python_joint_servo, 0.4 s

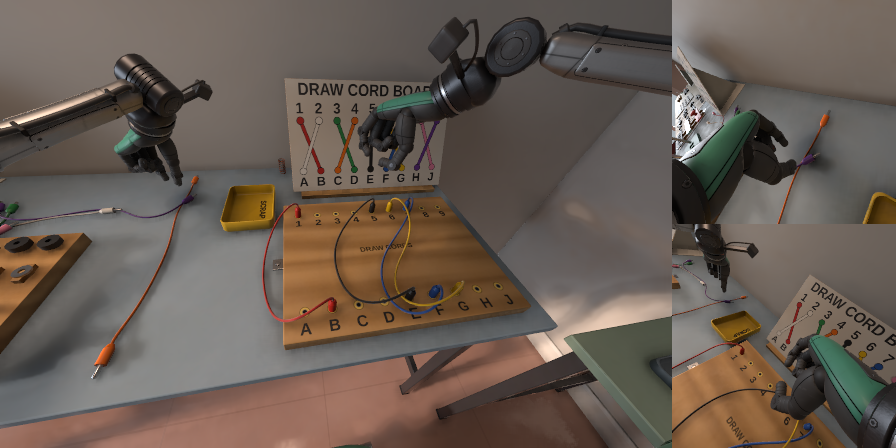R joints -30 118 58 108 113 -48 21, 564 -166 969, -6 29 -95, 92 40 6, 13, tips 17 27 107, 17 68 108, 7 43 75, -10 40 66, -21 39 60. L joints 105 30 -80 67 48 -97 87, 711 248 873, 1 -1 -100, -57 -82 0, 12, tips 15 -28 124, 15 -66 126, 6 -43 74, -10 -40 66, -22 -39 60. Torso joints 128. Base. Camera 215 -18 1164, 71 -18 -69, -19 -98 6
right.servo_j([-0.521, 2.060, 1.005, 1.877, 1.976, -0.836, 0.364])
right.gripper.move(0.013)
right.move_thumb(0.017, 0.027, 0.107)
right.move_index(0.017, 0.068, 0.108)
right.move_middle(0.007, 0.043, 0.075)
right.move_ring(-0.010, 0.040, 0.066)
right.move_little(-0.021, 0.039, 0.060)
left.servo_j([1.829, 0.524, -1.395, 1.170, 0.833, -1.692, 1.522])
left.gripper.move(0.012)
left.move_thumb(0.015, -0.028, 0.124)
left.move_index(0.015, -0.066, 0.126)
left.move_middle(0.006, -0.043, 0.074)
left.move_ring(-0.010, -0.040, 0.066)
left.move_little(-0.022, -0.039, 0.060)
torso.move(0.128)
base.move(0.000, 0.000, 0.000)

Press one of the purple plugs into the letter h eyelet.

right.move_middle(0.007, 0.043, 0.074)
right.move_ring(-0.010, 0.041, 0.066)
left.servo_j([1.794, 0.508, -1.443, 1.225, 0.739, -1.686, 1.611])
left.move_thumb(0.015, -0.028, 0.125)
left.move_middle(0.006, -0.044, 0.074)
left.move_ring(-0.010, -0.040, 0.065)
left.move_little(-0.021, -0.039, 0.059)
